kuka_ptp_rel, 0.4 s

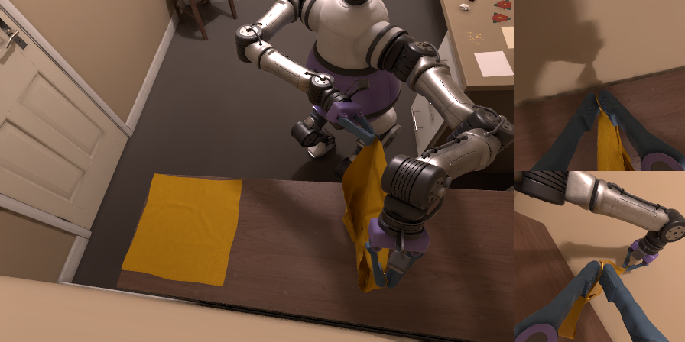R joints 98 -16 -89 81 0 -16 -115, 373 375 1093, 15 99 3, 83 -15 53, 1. L joints 112 60 -82 65 64 -92 -135, 594 609 1098, 45 38 -81, 71 -70 7, 1. Torso joints 105. Camera 754 577 1688, -17 -47 -87, -79 60 -17

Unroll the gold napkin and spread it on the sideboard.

R: PTP_REL {A1 13.34, A2 -2.01, A3 -2.66, A4 -8.02, A5 18.36, A6 11.58, A7 10.99}
R: GRIP(0.0)
L: PTP_REL {A1 5.88, A2 -2.26, A3 -1.78, A4 -4.27, A5 -2.07, A6 0.17, A7 -5.00}
L: GRIP(0.0)
SET_torso({t1 -1.3})
